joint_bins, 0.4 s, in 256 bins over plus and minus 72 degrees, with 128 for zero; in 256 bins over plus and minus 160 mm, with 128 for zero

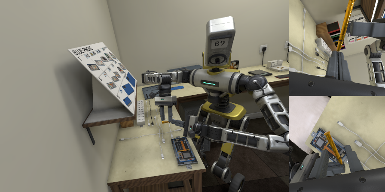R joints 101 29 -82 101 -91 83 64, 473 -34 183, 30 24 -93, 20 -96 -18, 36. L joints 45 43 -60 114 122 -19 -2, 427 -30 139, 23 -97 0, -49 -12 86, 1. Torso joints 329. Base. Camera 899 425 612, -51 -75 -41, -77 62 -17

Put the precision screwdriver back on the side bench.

123 134 128 136 116 115 133 85 134 130 121 128 140 132 148 0 127 128 128 128
